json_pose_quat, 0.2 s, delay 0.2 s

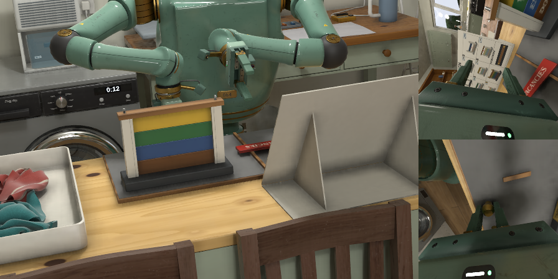R 421 -180 899, 0 0 -100, 99 17 0, 25. L 505 21 1057, 94 16 -31, -31 -5 -95, 69. Camera 2184 -195 1550, -93 6 -35, 9 99 -7
{"right": {"position": [0.421, -0.180, 0.899], "rotation": [0.000, -0.644, -0.765, 0.000], "gripper": 0.025}, "left": {"position": [0.505, 0.021, 1.057], "rotation": [0.448, -0.619, 0.522, -0.379], "gripper": 0.069}}

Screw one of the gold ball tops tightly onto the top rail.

{"right": {"position": [0.425, -0.179, 0.911], "gripper": 0.000}}
